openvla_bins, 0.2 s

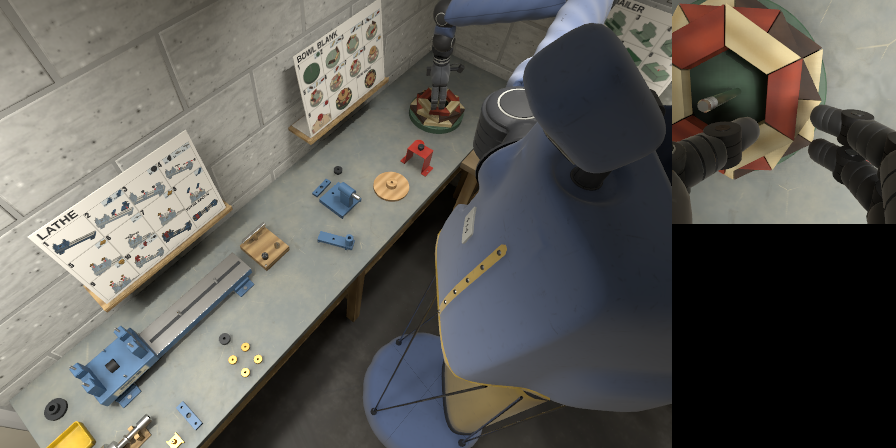R 404 -495 1642, 12 54 84, -11 84 -52, 40, tips 0 -31 176, 15 30 178, -15 32 178. Base. Camera 2106, 0 -54 -84

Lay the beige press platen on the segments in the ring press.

116 138 109 129 124 126 69 128 128 128 128 128 128 128 128 128 128 128 128
